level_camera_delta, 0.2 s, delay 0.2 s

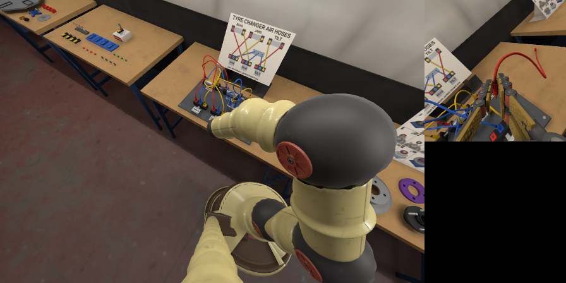R 224 607 435, 74 41 54, 33 48 -81, 12. Base. Camera 855, 0 91 42, 100 0 0

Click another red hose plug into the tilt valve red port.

R415546534484451454488 B500500500
